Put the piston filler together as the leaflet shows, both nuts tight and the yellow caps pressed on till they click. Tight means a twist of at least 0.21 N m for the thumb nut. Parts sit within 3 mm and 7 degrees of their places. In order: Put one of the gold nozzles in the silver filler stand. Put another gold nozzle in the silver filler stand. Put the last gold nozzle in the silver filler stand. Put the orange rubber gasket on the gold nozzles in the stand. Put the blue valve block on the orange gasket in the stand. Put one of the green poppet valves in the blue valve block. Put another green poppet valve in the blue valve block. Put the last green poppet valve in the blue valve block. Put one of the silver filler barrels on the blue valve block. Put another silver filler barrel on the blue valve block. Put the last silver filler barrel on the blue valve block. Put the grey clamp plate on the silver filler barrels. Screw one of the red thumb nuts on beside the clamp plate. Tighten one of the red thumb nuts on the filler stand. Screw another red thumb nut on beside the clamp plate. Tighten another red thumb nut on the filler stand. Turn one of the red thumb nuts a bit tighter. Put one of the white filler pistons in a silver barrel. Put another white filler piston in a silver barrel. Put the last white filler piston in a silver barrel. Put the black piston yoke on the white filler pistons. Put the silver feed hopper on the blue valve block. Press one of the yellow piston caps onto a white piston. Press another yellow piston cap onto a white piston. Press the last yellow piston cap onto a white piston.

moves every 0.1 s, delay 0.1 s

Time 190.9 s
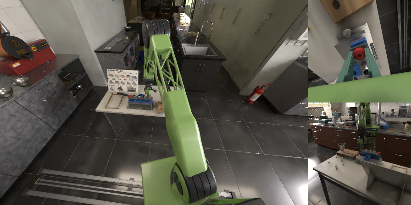C546 R484703457501600501461501408028e500538403

R499501499500540500500
R499501499500540500500
R499501499500537500500
R499501499500523500500
hold
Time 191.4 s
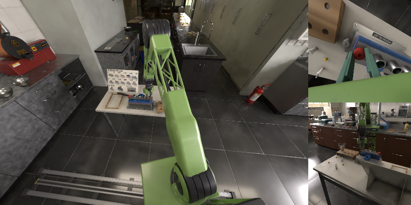C546 R484703457501600500413501451028e500538403

R499501499500501500500
hold
R500500500
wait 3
R499500500500485500515
R499501499500470500509
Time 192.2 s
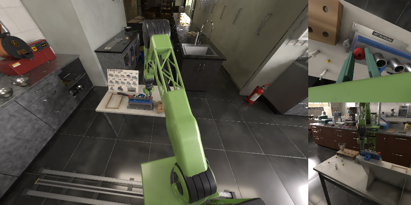C546 R484703457501600500417501444032e500538403

R499501499500464500500
R500501500500462500500
R500501500500461500500
R500501500500460500500
R500500500500459500500
